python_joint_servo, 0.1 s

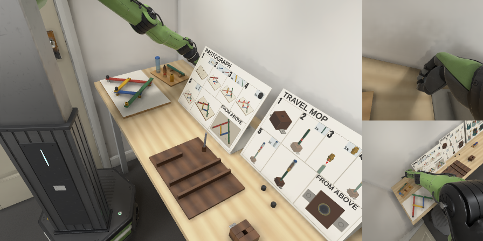R joints 21 39 21 -35 75, 358 -659 49, 1 -1 -100, 6 -100 1, 7, tips 16 34 124, 24 56 126, 6 56 125, -10 42 56. Torso joints 893. Base. Camera -847 -481 755, 77 -4 -64, -5 -100 0
arm.servo_j([0.362, 0.675, 0.360, -0.607, 1.304])
arm.gripper.move(0.007)
arm.move_thumb(0.016, 0.034, 0.124)
arm.move_index(0.024, 0.056, 0.126)
arm.move_middle(0.006, 0.056, 0.125)
arm.move_ring(-0.010, 0.042, 0.056)
torso.move(0.893)
base.move(0.000, 0.000, 0.000)

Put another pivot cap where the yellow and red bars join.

arm.servo_j([0.359, 0.677, 0.369, -0.615, 1.306])
arm.gripper.move(0.000)
arm.move_thumb(0.017, 0.051, 0.118)
arm.move_index(0.021, 0.044, 0.121)
arm.move_middle(0.006, 0.049, 0.122)
torso.move(0.894)
